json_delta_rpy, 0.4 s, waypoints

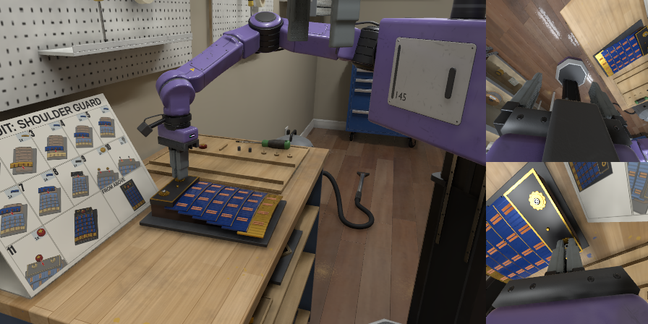R 580 -297 79, 0 0 -100, 52 -85 0, 8. L 485 157 434, 0 0 -100, 0 -100 0, 94. Base. Camera 762 610 462, -34 -87 -36, -93 36 1

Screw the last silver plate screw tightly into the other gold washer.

{"right": {"position": {"x": 0.3, "y": 0.6, "z": -0.2}, "rotation": {"roll": 0.0, "pitch": 0.0, "yaw": -8.5}, "grip": 0.06}, "left": {"position": {"x": 0.3, "y": 0.1, "z": 0.3}}}
